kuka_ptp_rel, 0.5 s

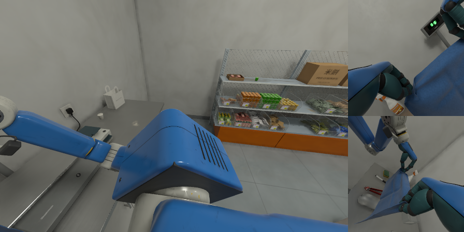R joints 45 27 0 113 71 -104 -12, 525 -103 1243, 8 15 -99, 42 89 17, 0, tips 15 38 125, 20 49 125, 5 47 126. L joints 47 28 -25 131 13 -110 47, 548 92 1244, 37 0 -93, -93 1 -37, 0, tips 13 -42 123, 20 -48 124, 3 -50 125. Torso joints 743. Base. Head -82 35. Camera 66 -83 1551, 11 -81 -57, -99 -14 0

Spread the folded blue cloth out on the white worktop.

R: PTP_REL {A1 0.14, A2 -0.09, A3 -0.21, A4 -0.08, A5 -0.16, A6 0.04, A7 0.09}
L: PTP_REL {A1 -0.20, A2 0.15, A3 0.23, A4 0.04, A5 0.15, A6 0.19, A7 -0.08}
L: GRIP(0.4)
SET_base({forward -10.8, left -135.5, turn_left 0.00})
